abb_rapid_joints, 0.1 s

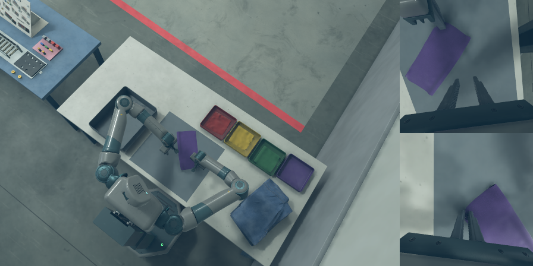R joints 87 30 -111 114 78 -66 -91, 514 -99 813, 0 7 -100, 6 100 7, 12. L joints 96 31 -109 125 85 -74 1, 464 110 898, 0 0 -100, -100 6 0, 42. Torso joints 707. Base. Camera 30 -341 2976, 30 16 -94, 58 -81 5
T_ROB_R: MoveAbsJ [87.4,30.2,-111.5,113.5,78.3,-66.2,-90.5], vmax, fine, tool0;
T_ROB_R: g_MoveTo 11.7;
T_ROB_L: MoveAbsJ [96.2,31.1,-109.2,125.4,85.1,-73.9,0.7], vmax, fine, tool0;
T_ROB_L: g_MoveTo 41.7;
Set_torso [707.4];
Set_base [0.0,0.0,0.0];

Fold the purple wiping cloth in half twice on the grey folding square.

T_ROB_R: MoveAbsJ [87.0,30.2,-111.6,113.4,78.0,-65.8,-90.5], vmax, fine, tool0;
T_ROB_R: g_MoveTo 8.7;
T_ROB_L: MoveAbsJ [96.3,31.1,-109.1,125.3,85.1,-73.9,0.7], vmax, fine, tool0;
Set_base [0.1,-0.1,0.0];
